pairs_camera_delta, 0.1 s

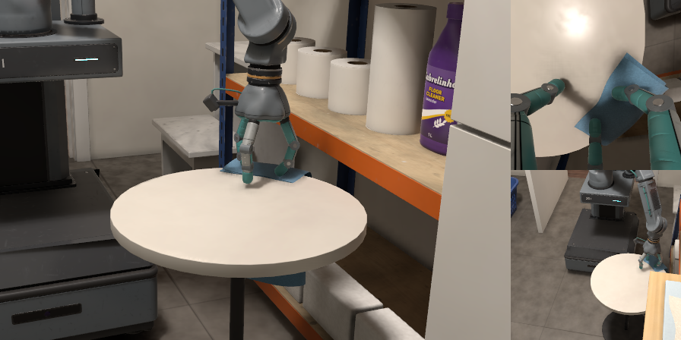R 8 -3 1294, -5 96 26, 37 -22 90, 65, tips 0 -54 147, 29 16 146, -30 16 146. Camera 896, 3 -95 -32

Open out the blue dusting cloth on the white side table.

position x=-4 y=+6 z=-7 rotation rx=+0.0 ry=+0.0 rz=+0.1 grip=+3 thumb thumb_x=+0 thumb_y=+0 thumb_z=+0 index index_x=+2 index_y=+3 index_z=+0 middle middle_x=-1 middle_y=+2 middle_z=+0
